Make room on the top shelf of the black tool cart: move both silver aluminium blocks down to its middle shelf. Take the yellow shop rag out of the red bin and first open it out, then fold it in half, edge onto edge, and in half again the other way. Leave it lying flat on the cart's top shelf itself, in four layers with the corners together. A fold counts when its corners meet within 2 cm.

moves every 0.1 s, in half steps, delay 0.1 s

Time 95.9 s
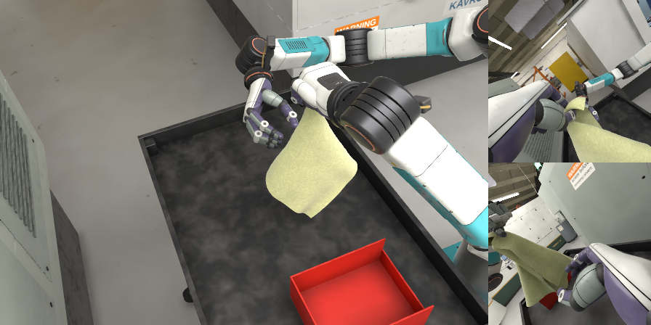C548 R506668422568526431428500430033t515524622i521572623m504572623r487572619l472574608e557684512 L519633398485591539533542416000t519446619i516431622m506463583r492471564l483469557e591647331

hold
hold
hold
hold
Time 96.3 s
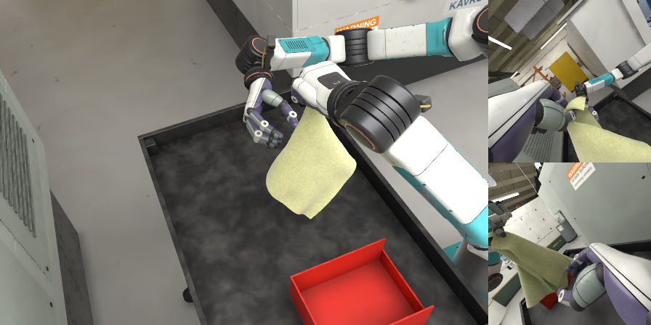C548 R506668422568526431428500430033t515524622i521572623m504572623r487572619l472574608e557684512 L519632398485591539533542416000t519446619i516431622m506463583r492471564l483469557e591647331

hold
L500500500
hold
hold
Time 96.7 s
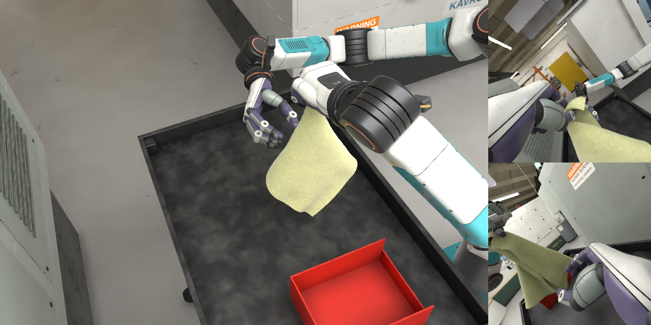C548 R506668422567526431428500430033t515524622i521572623m504572623r487572619l472574608e557684512 L519633398485591539533542416000t519446619i516431622m506463583r492471564l483469557e591647331

hold
hold
hold
hold
